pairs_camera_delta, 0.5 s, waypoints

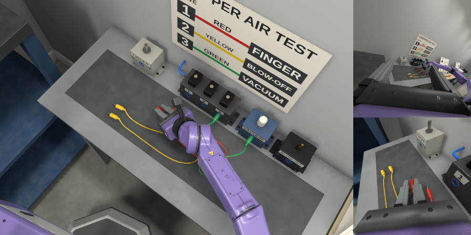R -47 -20 1032, -50 -37 78, 79 -57 23, 13. L -630 -143 757, 93 -32 20, 37 70 -61, 94. Camera 1010, 0 -38 -93

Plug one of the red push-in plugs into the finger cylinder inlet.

R: position x=-58 y=-56 z=+8 rotation rx=-9.1 ry=+16.4 rz=+29.7 grip=-13 | L: position x=+0 y=-1 z=+1
